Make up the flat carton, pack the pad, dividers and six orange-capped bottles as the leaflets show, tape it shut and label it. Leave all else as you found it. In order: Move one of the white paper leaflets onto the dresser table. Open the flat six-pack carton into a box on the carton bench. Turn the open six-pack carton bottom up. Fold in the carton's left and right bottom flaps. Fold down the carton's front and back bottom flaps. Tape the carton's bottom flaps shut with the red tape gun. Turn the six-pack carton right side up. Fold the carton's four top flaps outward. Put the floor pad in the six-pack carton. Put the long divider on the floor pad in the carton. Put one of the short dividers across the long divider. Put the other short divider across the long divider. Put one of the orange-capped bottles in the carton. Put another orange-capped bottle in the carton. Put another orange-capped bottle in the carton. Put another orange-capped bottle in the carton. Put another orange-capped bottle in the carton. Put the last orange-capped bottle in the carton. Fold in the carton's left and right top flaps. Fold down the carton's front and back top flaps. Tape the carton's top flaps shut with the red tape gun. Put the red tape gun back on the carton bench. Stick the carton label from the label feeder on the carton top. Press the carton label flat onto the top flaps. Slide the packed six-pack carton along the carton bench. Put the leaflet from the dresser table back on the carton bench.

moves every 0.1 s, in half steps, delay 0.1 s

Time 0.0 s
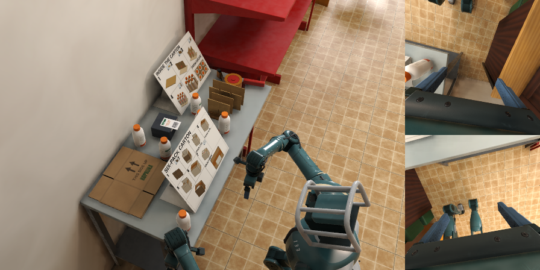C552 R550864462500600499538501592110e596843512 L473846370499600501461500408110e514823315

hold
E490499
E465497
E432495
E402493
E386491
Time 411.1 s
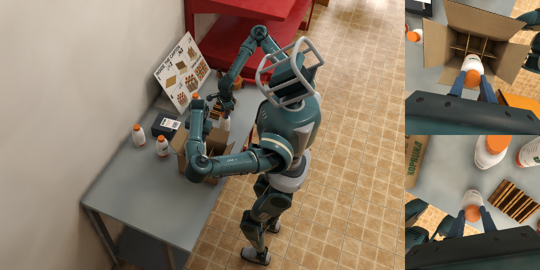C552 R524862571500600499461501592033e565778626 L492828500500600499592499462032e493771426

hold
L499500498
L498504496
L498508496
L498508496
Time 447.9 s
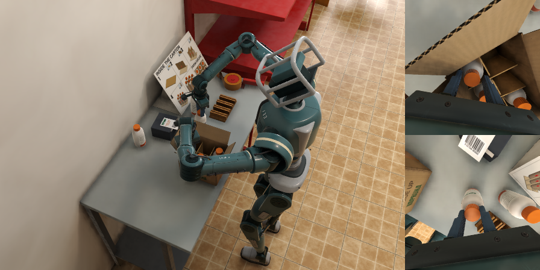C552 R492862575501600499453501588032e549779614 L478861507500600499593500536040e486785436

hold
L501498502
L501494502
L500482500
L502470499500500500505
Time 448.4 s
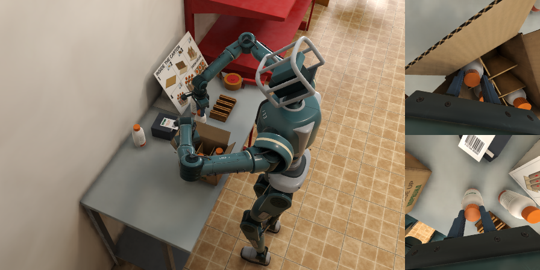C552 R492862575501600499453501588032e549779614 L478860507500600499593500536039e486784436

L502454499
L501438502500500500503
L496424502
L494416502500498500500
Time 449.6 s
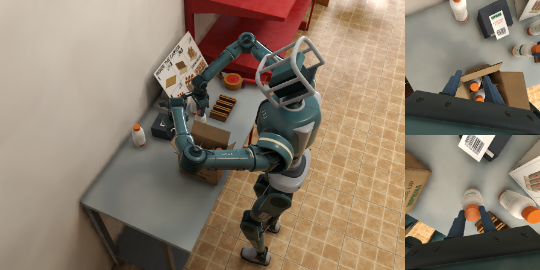C552 R492862575501600499453501588032e549779614 L459834520485598515580503560049e487775440

L431506542519476514500
L430512545519476514500
L426522546518478516500
L425530545515480515500e492518543
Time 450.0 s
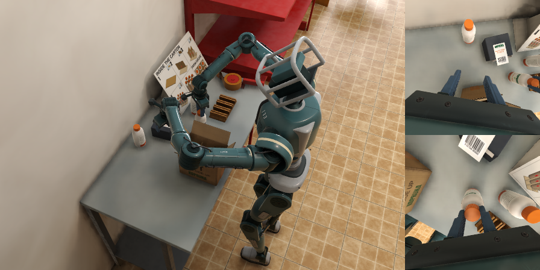C552 R492862575501600499453501588032e549779614 L445836529473593524568501573052e485779447

L424536545513482516500
L427542542513486514506
L431544538510490513500
L436542534507490512500
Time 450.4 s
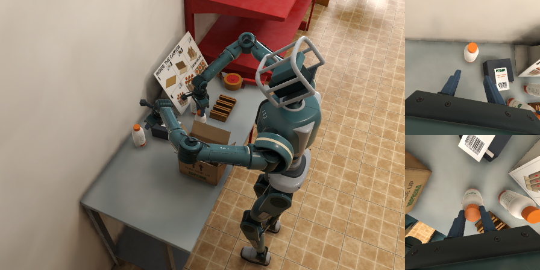C552 R492862575501600499453501588032e549779614 L429844538460587529558500581058e483785458

L447534529507492512497
L458528524507494510500
L473518514
L490508507501498502500
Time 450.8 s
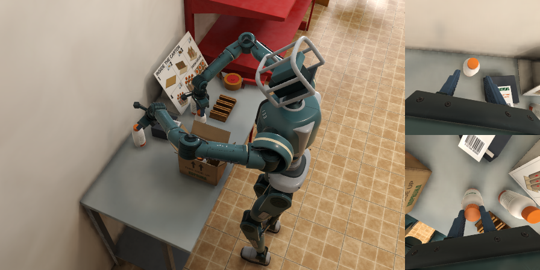C552 R492862575501600499453501588032e549779614 L418851544453583530554500584055e483791466

hold
hold
hold
hold
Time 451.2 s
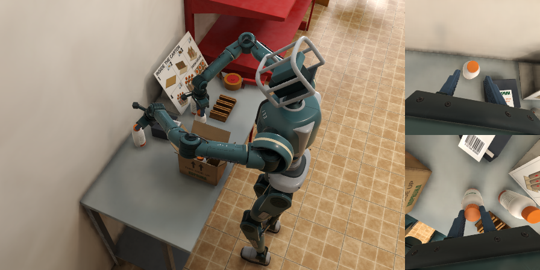C552 R492862575501600499453501588032e549779614 L418851545452583530554500584055e483791466

L499506503
L496512506500500500503
L489520509
L482526510500500500494
L483528511
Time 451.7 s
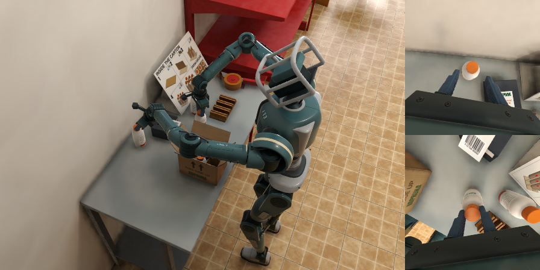C552 R492862575501600499453501588032e549779614 L416854546452583530553500585058e484794470

L483528511500500500494
L484528513
L484528513
L485522511501500502500
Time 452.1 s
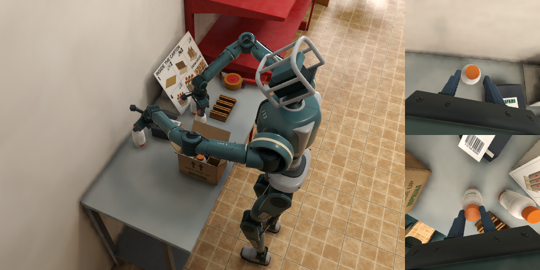C552 R492862575501600499453501588032e549779614 L413859548453583530554500584051e485798475

L490516507
L494508502
hold
hold
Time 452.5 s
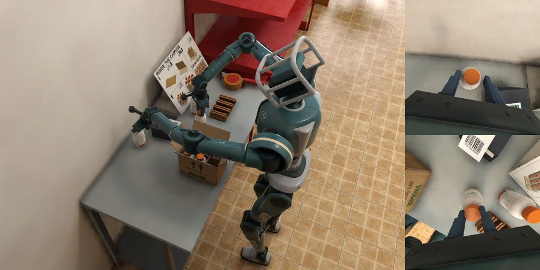C552 R492862575501600499453501588032e549779614 L410863550452582530554500584051e487802479

hold
L497500499500500500495
L495500498500500500482
hold
L498500501
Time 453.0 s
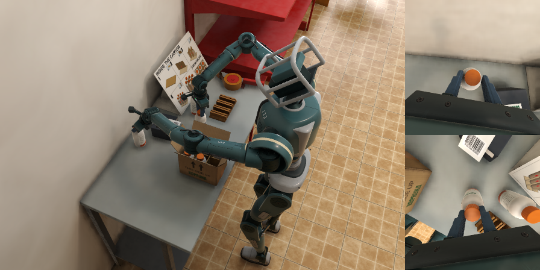C552 R492862575501600499453501588032e549779614 L410863550452582530554500584034e487802480

hold
hold
hold
L500500500500500500490
L500500500500500500490
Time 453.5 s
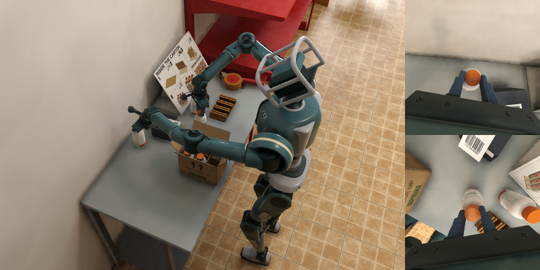C552 R492862575501600499453501588032e549779614 L410863550452582530554500584034e487803480

L500500500500500500490
hold
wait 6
L501484497
L503466497
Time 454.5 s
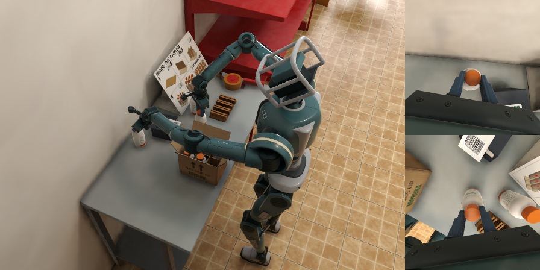C552 R492862575501600499453501588032e549779614 L410862549452583530554500584034e487802479

L507444495
L515434494
L528428490500502500500
L540428487500504500500
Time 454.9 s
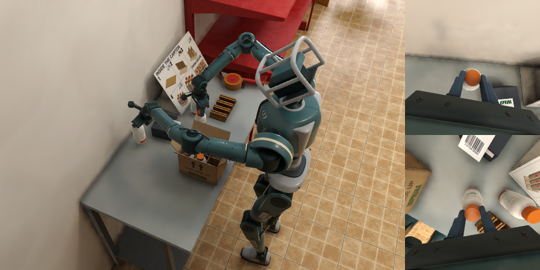C552 R492862575501600499453501588032e549779614 L413850548452583530554500584034e484793472

L545430483500506500500
L549432482502506499500
L551432481502506499500
L553430482500508500500
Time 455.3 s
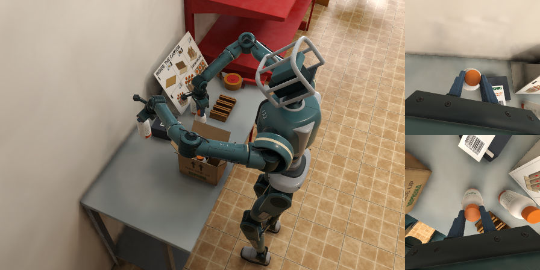C552 R492862575501600499453501588032e549779614 L423835544454582532557500582034e484783460

L552432480500512500500
L552434480500514500500
L553436477500518500500
L554434479500520500500
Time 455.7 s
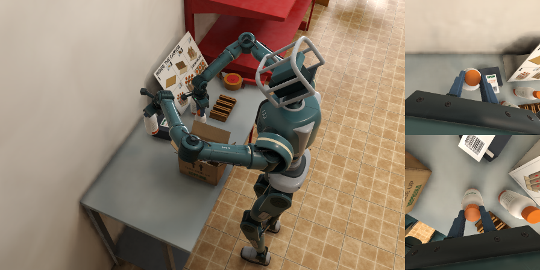C552 R492862575501600499453501588032e549779614 L434822540457583536565501576034e485776450

L555436477502524499500
L555438477502526499500
L557444476500528500500
L562448476500532500500
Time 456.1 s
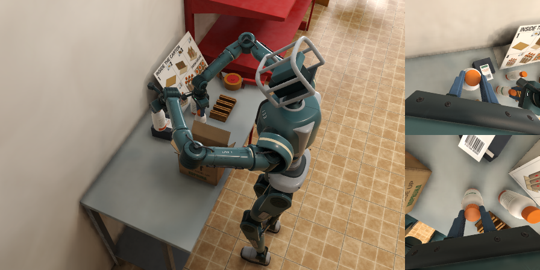C552 R492862575501600499453501588032e549779614 L446809535464583544578500563034e488772439

L562458478500534500500
L562470478500536500500
L561480481502536499500
L559488481502536499500
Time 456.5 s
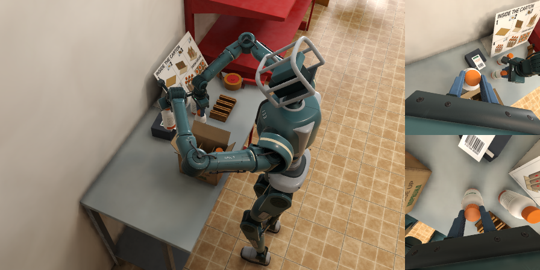C552 R492862575501600499453501588032e549779614 L459803530476583551591500542034e490773431

L556494483500536500500
L556496483500536500500
L558498482500536500500
L558498482500536500500e511510476
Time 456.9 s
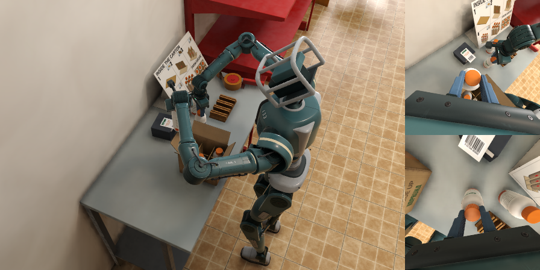C552 R492862575501600499453501588032e549779614 L471802526490583556599500517034e492776425

L557498480500536500500
L555498481502536499500
L555504481502536499500
L557514480500536500500
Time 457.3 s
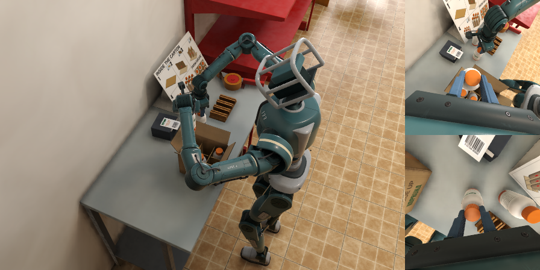C552 R492862575501600499453501588032e550780614 L481802523503582557600500494034e493777421

L558524478500536500500
L556538478500534500500
L551554481500528500500
L546566485500524500500e506524482
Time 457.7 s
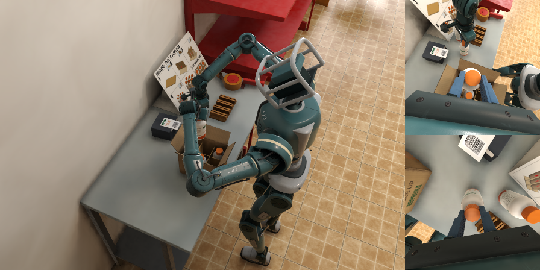C552 R492862575501600499453501588032e550780614 L494810518518582554594501467034e494784417

L534570488500518500500
L522564491499510498500
L510556493
L503544497
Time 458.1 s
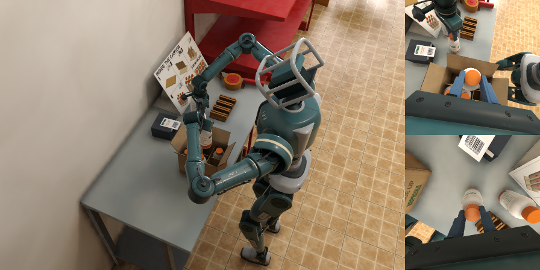C552 R492862575501600499453501588032e550780614 L499824516523582552591500459034e495789414

L499522498
L500506500
hold
hold
hold
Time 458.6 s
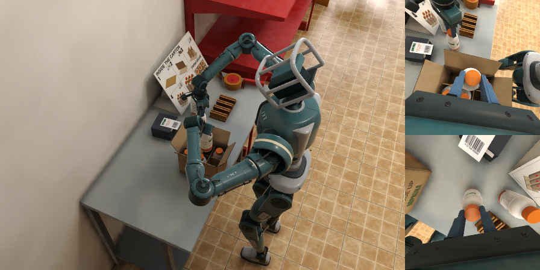C552 R492862575501600499453501588032e550780614 L499828516523582552591500459034e495790414

L501502502
L502506504
L501510502
L500510500
L500510500
